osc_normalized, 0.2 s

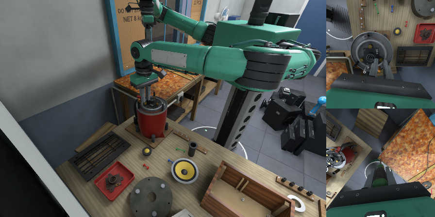R 499 -296 401, 0 0 -100, -26 -97 0, 29. L 639 -5 233, 0 0 -100, 97 25 0, 15. Base. Camera 837 516 602, -39 -69 -61, -88 46 4

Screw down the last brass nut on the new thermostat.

[0.000, 0.000, 0.000, 0.000, 0.000, 0.000, 1.00, -0.002, -0.001, 0.000, 0.002, 0.002, 0.604, 0.72, 0.000, 0.000, 0.000]
